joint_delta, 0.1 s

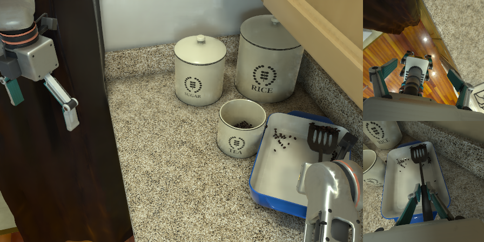R joints 75 80 -58 94 103 -68 -159, 671 -569 85, 68 12 -73, 18 -98 1, 18. L joints 134 7 -90 90 -91 115 -133, 418 -31 233, 0 0 -100, 0 -100 0, 144. Torso joints 230. Camera 39 -581 766, 64 37 -67, 50 -86 0

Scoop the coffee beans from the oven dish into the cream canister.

R491535504537502527501482 L500500500500500500500500
